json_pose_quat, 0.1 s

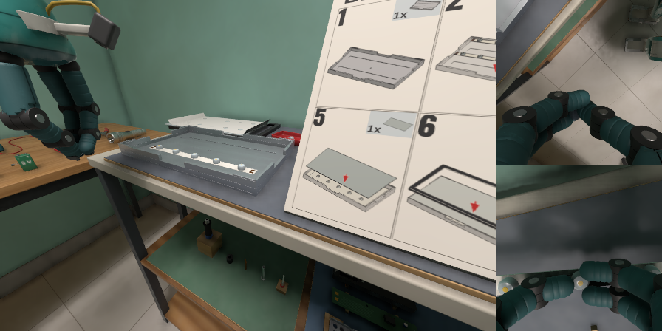R 386 -684 868, 4 -6 -100, -79 -62 1, 5, tips 0 -13 129, 12 9 131, -12 9 131. L 433 139 913, 0 -1 -100, -100 0 0, 0, tips 0 7 145, 12 1 144, -12 -13 146. Base. Head -14 26. Camera 190 -23 979, 87 -22 -44, -25 -97 0
{"right": {"position": [0.386, -0.684, 0.868], "rotation": [0.017, 0.899, -0.437, 0.029], "gripper": 0.005, "thumb": [0.000, -0.013, 0.129], "index": [0.012, 0.009, 0.131], "middle": [-0.012, 0.009, 0.131]}, "left": {"position": [0.433, 0.139, 0.913], "rotation": [0.002, 0.707, -0.707, 0.003], "gripper": 0.000, "thumb": [0.000, 0.007, 0.145], "index": [0.012, 0.001, 0.144], "middle": [-0.012, -0.013, 0.146]}, "base": [0.000, 0.000, 0.000], "head": [-0.249, 0.452]}

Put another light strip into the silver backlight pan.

{"right": {"position": [0.386, -0.684, 0.887], "rotation": [0.017, 0.899, -0.438, 0.028], "gripper": 0.000, "thumb": [0.000, -0.009, 0.128], "index": [0.012, 0.005, 0.129], "middle": [-0.012, 0.006, 0.129]}, "left": {"gripper": 0.001, "thumb": [0.000, -0.007, 0.138], "index": [0.012, 0.009, 0.140], "middle": [-0.012, 0.003, 0.139]}}
